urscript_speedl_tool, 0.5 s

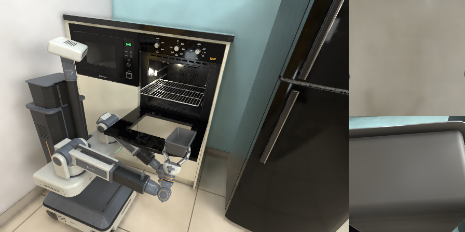R 78 561 710, 20 -77 60, 95 1 -31, 102, tips 0 -61 146, 12 59 147, -12 58 147. L 57 1217 921, 22 97 -7, -30 0 -95, 126, tips 0 75 145, 12 -74 147, -12 -74 147. Camera 1422, 5 47 88, 99 -11 0

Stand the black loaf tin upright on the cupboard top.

speedl(in_tool([0.006, 0.000, 0.012, 0.01, 0.29, -0.01]), a=5) # right
rq_move(78) # right
set_thumb([0.000, 0.000, 0.000]) # right
set_index([0.000, 0.000, 0.000]) # right
set_middle([0.000, 0.000, 0.000]) # right
speedl(in_tool([0.000, 0.000, 0.000, 0.00, 0.00, 0.00]), a=5) # left
rq_move(0) # left
set_thumb([0.000, 0.000, 0.000]) # left
set_index([0.000, 0.000, 0.000]) # left
set_middle([0.000, 0.000, 0.000]) # left
